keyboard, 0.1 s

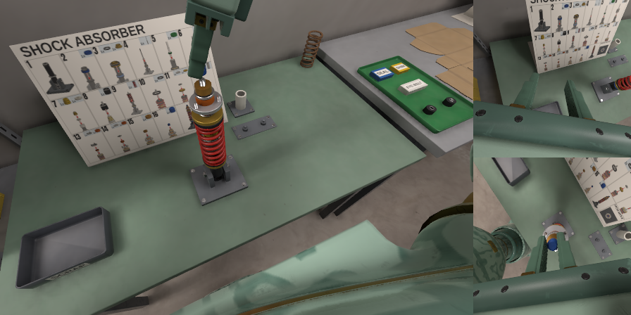R -58 175 277, -33 94 -3, -7 1 100, 17. L -423 176 174, 7 71 70, 100 -1 -9, 43. Camera 544, 0 84 55, 100 0 0

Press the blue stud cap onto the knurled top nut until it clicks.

R> f5 x17
